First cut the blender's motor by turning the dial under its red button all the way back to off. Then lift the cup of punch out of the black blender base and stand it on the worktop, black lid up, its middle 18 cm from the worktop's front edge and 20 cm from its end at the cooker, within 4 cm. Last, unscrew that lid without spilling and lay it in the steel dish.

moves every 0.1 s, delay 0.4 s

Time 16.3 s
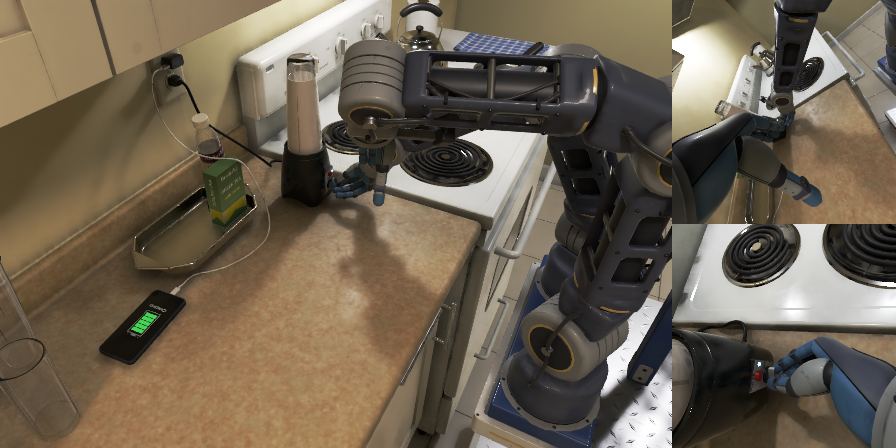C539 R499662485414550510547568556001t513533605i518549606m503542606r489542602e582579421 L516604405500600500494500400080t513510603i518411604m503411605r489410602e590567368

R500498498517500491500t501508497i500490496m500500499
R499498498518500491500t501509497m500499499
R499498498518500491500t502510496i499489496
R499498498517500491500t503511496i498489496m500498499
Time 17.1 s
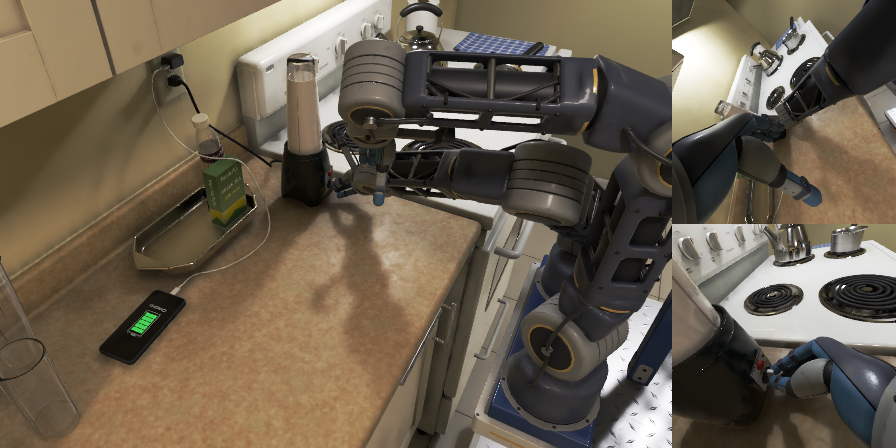C539 R500662485428559535558524578000t512536604i519547606m503542604r489538602e570601391 L516604405500600500494500400080t513510603i518411604m503411605r489410602e590567368

R500499500500500500500i498487495m501496498e502486511
Re503485512
Re503484513
Re503485514
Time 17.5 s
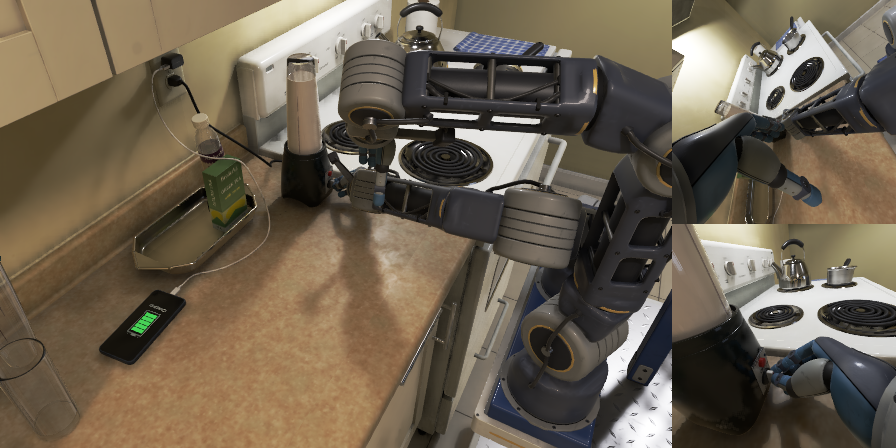C539 R500662485433558545559506580000t511539602i518546606m503542604r489538602e568610384 L516604405500600500494500400080t513510603i518411604m503411605r489410602e590567368

R499499499504500498500e500495506
R499499498512500494500
R499499498515500492500e491528480
R499499498514500493500e492525485
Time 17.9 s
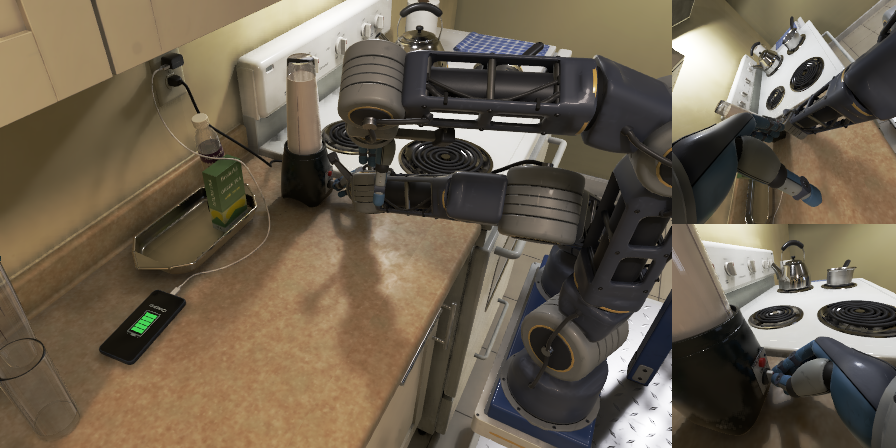C539 R500662485433559546559505580000t511539603i516546606m504543604r489538602e570604389 L516604405500600500494500400080t513510603i518411604m503411605r489410602e590567369

R499499499510499495500
R500499500505500497500t502511495i501485494
R500499500502500499500
hold
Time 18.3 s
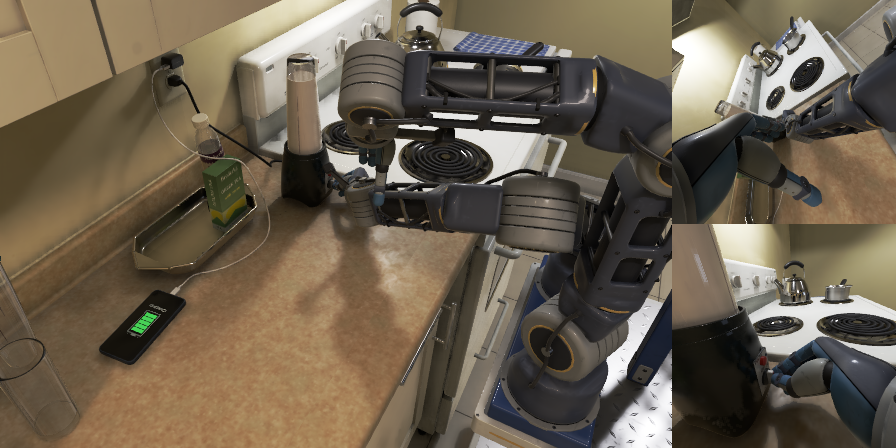C539 R500662485438557554559489580000t511539603i516547606m504543604r489538602e568608386 L516604405500600500494500400080t513510603i518411604m503411605r489410602e590567369

Rt503512495i500486495
hold
hold
R501498500498500501500t501506497i500492497m500498499
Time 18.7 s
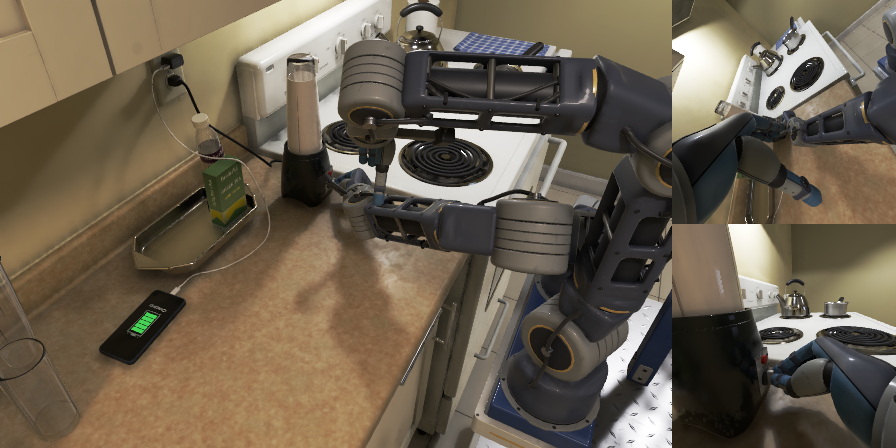C539 R500662485440554559558479578000t511538603i516547606m504542604r489538602e567613383 L516604405500600500494500400080t513510603i518411604m503411605r489410602e590567369

R503498500496500503500t500499500i500499500m500499500
R505496499488500507500t500497500i500502500m500502500r500502500
R507494499478500511500t500496500i500505500m500504500r500505500
R510494499470500516500t499489501i500510499m500509500r499517501e526441541
R511493499466500518500t500476502i500520499m500522501r498527500e532441549
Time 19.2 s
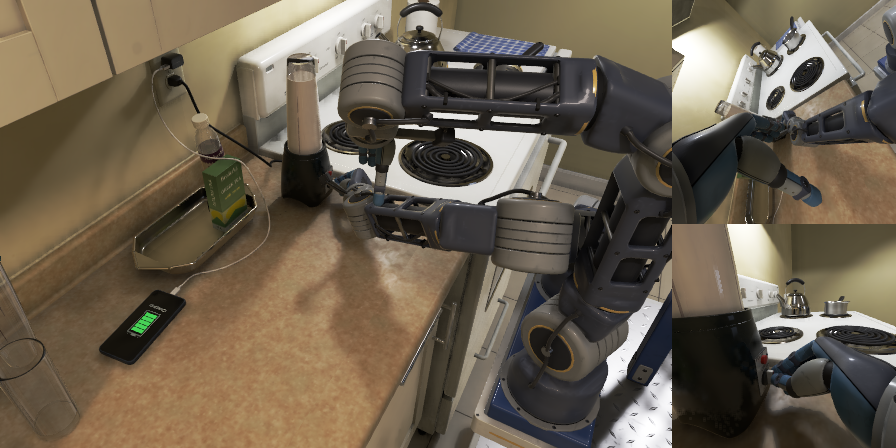C539 R500662485440555558559480579000t512538603i517547607m504542604r489538602e567613383 L516604405500600500494500400080t513510603i518411604m503411605r489410602e590567369

R512488498466500518500t500477502i500519499m500519501r499524500e538446553
R513485497469499517500i501514498m500514500r501514499e541454554
R513483497476499513500t501492500i501506499m500508500r502507500e539465546
R511483497483500508500
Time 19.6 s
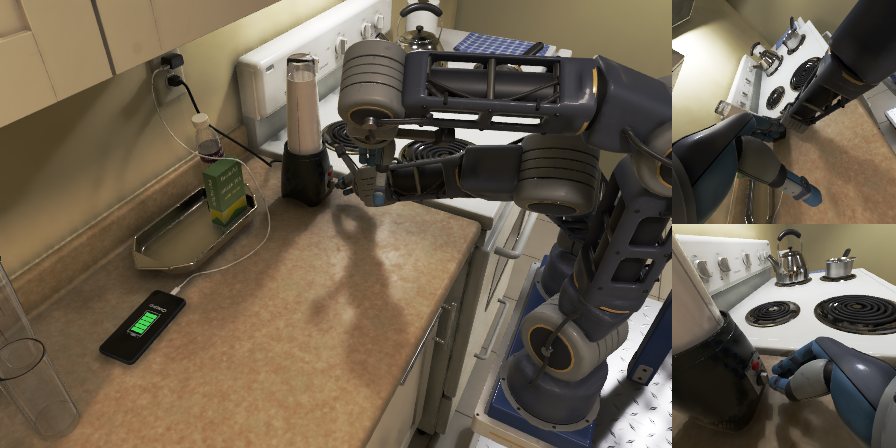C539 R502660483429559538559520579006t512531603i517552607m504548605r489548603e574595394 L516604405500600500494500400080t513510603i518411604m503411605r489410602e590567368

R507489498491500504500
Rt500499500
hold
hold
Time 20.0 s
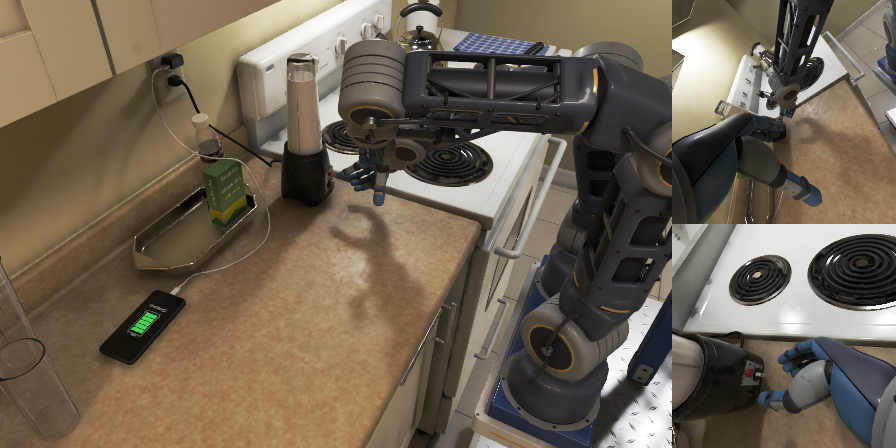C539 R507653482416552514549562562044t512512605i517569605m503567605r489568602e591576415 L516604405500600500494500400080t513510603i518411604m503411605r489410602e590567368

hold
R501498499
R500496498500499501500
R499494498501498502500
R498492497501497503500
R497489496502497504500
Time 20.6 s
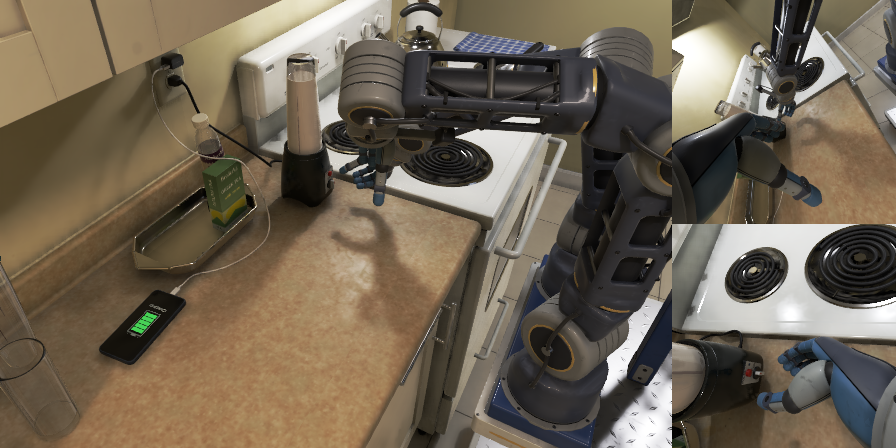C539 R508652481415551512548566559046t513510605i518569605m503568605r490569603e596573420 L516604405500600500494500400080t513510603i518411604m503411605r489410602e590567368

R496486496502496505500e507499496
R496484495502495506500e509498497
R496482495503494507500e511497499
R495479495504493508500e513497501
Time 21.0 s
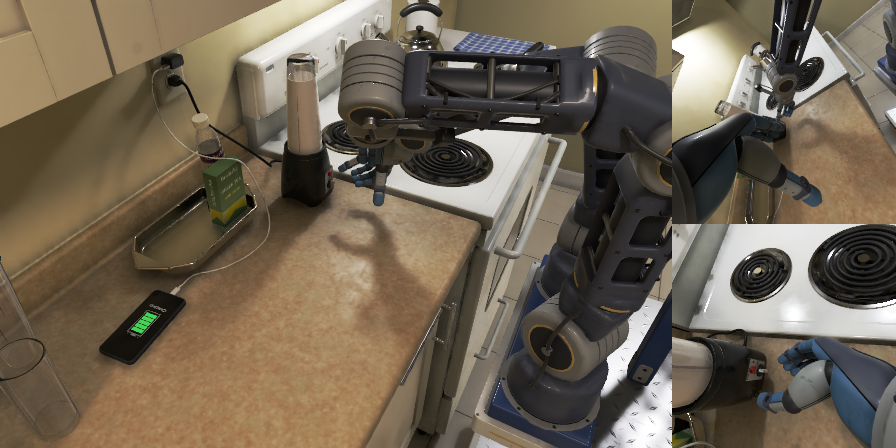C539 R507650480413549510544566560046t513510605i518569605m503568605r490569603e597572421 L516604405500600500494500400080t513510603i518411604m503411605r489410602e590567368

R495477495504493509500e513497501
R495476494504493509500e514496502
R496475495505494510500
R497474496505494510500
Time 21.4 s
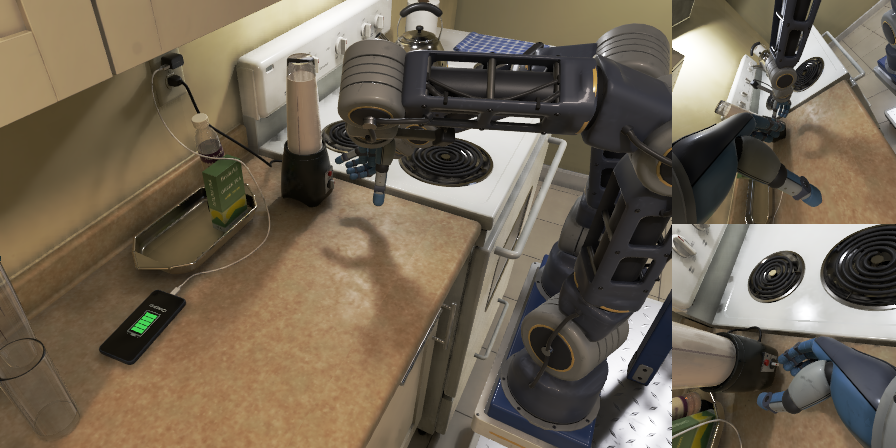C539 R504643478409541505534567566046t513510605i518569605m503568605r490569603e601571420 L516604405500600500494500400080t513510603i518411604m503411605r489410602e590567368

R498474496505493510500
R498475497506494511500
R499476499506495511500
R500477501506495510500e512497512
